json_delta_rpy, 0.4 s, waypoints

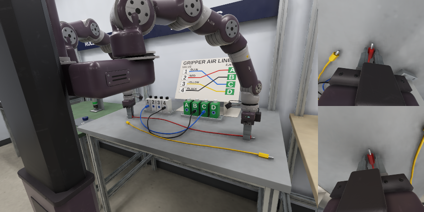R 455 -455 834, -1 0 -100, -100 0 1, 26. L 473 267 833, -1 0 -100, 96 26 -1, 20. Base. Camera -306 -497 1200, 80 53 -28, 53 -84 -8

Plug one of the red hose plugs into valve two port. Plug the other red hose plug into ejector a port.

{"right": {"position": {"x": -0.2, "y": 0.3, "z": 1.7}, "grip": 0.00}, "left": {"position": {"x": 0.5, "y": -0.4, "z": 2.1}, "rotation": {"roll": 0.0, "pitch": -0.1, "yaw": 0.0}, "grip": 0.00}}
